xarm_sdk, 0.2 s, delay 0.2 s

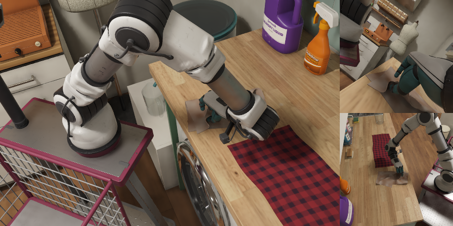R 419 -431 940, 28 41 -87, 49 72 50, 13, tips 15 26 124, 15 66 125, 6 43 74, -10 40 66. Camera -238 -686 1668, 61 35 -71, 40 -91 -11
arm.set_servo_cartesian([419.4, -430.7, 940.0, 150.2, 0.1, 145.9])
arm.set_gripper_position(114)
arm.move_thumb(15.1, 26.5, 124.3)
arm.move_index(15.3, 65.5, 125.4)
arm.move_middle(6.5, 43.1, 74.5)
arm.move_ring(-9.9, 40.5, 66.5)

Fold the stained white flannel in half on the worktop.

arm.set_servo_cartesian([415.9, -434.3, 938.6, 150.1, 0.0, 149.6])
arm.set_gripper_position(30)
arm.move_thumb(15.1, 32.8, 124.4)
arm.move_index(16.3, 57.6, 125.5)
arm.move_middle(6.4, 43.3, 74.9)
arm.move_ring(-9.9, 40.5, 66.7)
